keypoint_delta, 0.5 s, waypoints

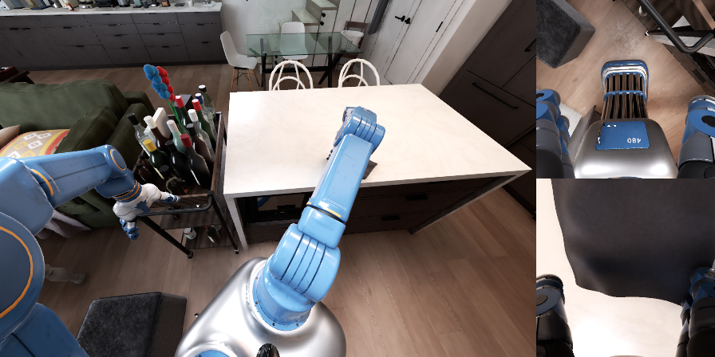R 380 630 670, 17 97 14, -74 22 -63, 115, tips 0 -72 116, 15 70 118, -16 70 118. L -344 489 242, 0 100 0, 64 0 77, 115, tips 0 72 116, 15 -71 117, -15 -71 117. Camera 684, 0 79 61, 100 0 0

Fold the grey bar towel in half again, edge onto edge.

R497511498t500500500i500500500m500500500 L500500500
